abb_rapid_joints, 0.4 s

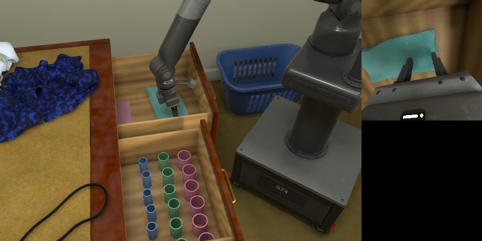R joints -38 65 13 87 -21 40 8, 456 423 46, -10 -14 -99, -80 60 -1, 49. Camera -87 1171 977, 39 -57 -73, -83 -56 0
MoveAbsJ [-37.8,65.1,12.8,86.9,-20.9,40.3,8.3], vmax, fine, tool0;
g_MoveTo 48.9;

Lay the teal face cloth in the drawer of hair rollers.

MoveAbsJ [-38.2,66.7,12.3,86.4,-21.1,38.9,8.7], vmax, fine, tool0;
